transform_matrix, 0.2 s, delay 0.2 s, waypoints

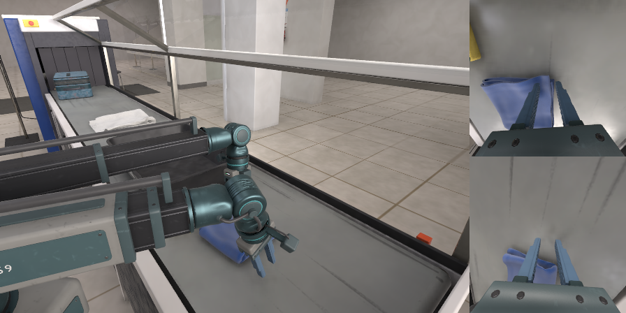R 320 -618 36, 26 -20 -94, -77 55 -33, 30. L 543 -526 26, -16 -4 -99, 80 -59 -10, 32. Camera -139 -611 529, 90 13 -42, 13 -99 -1
right matrix: -0.588 -0.765 0.262 0.320 -0.809 0.554 -0.197 -0.618 0.006 -0.328 -0.945 0.036; gripper: 0.030
left matrix: 0.582 0.798 -0.158 0.543 0.803 -0.594 -0.041 -0.526 -0.127 -0.103 -0.987 0.026; gripper: 0.032

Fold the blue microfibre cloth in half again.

right matrix: -0.587 -0.766 0.262 0.320 -0.810 0.553 -0.197 -0.618 0.006 -0.328 -0.945 0.031
left matrix: 0.582 0.798 -0.157 0.544 0.803 -0.594 -0.041 -0.527 -0.127 -0.102 -0.987 0.022
